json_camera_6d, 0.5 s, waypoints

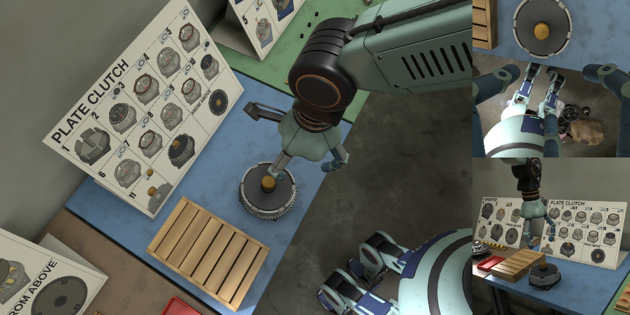R 115 1 577, 5 40 92, 77 -61 22, 78, tips 0 -47 147, 41 24 147, -41 23 146. Base. Camera 747, -6 -41 -91
{"arm": {"position": [0.115, 0.001, 0.577], "rotation": [-0.642, -0.690, 0.335, 0.765, -0.605, 0.220], "gripper": 0.078, "thumb": [0.000, -0.047, 0.147], "index": [0.041, 0.024, 0.147], "middle": [-0.041, 0.023, 0.146]}, "base": [0.000, 0.000, 0.000]}

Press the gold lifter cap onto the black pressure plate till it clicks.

{"arm": {"position": [0.115, 0.001, 0.576], "rotation": [-0.642, -0.688, 0.338, 0.765, -0.606, 0.218], "gripper": 0.078, "thumb": [0.000, -0.046, 0.147], "index": [0.041, 0.024, 0.147], "middle": [-0.041, 0.023, 0.146]}, "base": [0.000, 0.000, 0.000]}
